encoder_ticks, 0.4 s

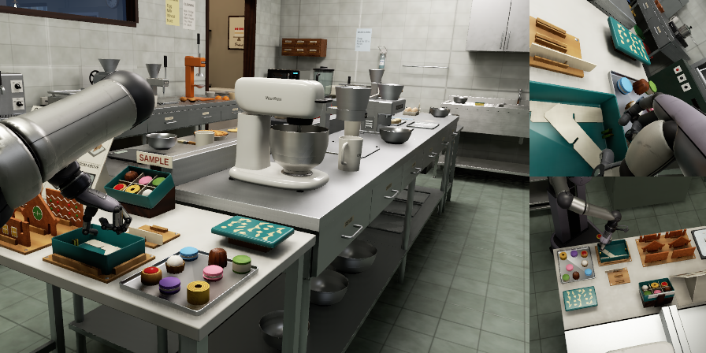R joints 112 29 50 97 82 89 -40, 516 -171 63, 0 0 -100, 21 -98 0, 22, tips 13 15 90, 14 63 91, 5 37 62, -8 34 56. Torso joints 789. Base. Camera -407 -485 441, 97 -2 -25, -1 -100 4
3325,2382,2619,3146,2984,3055,1598,22,13,15,90,14,63,91,5,37,62,-8,34,56,789,0,0,2048

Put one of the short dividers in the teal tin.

3281,2365,2605,3121,2968,3029,1624,23,13,16,90,13,64,91,5,37,62,-8,34,56,789,0,0,2048
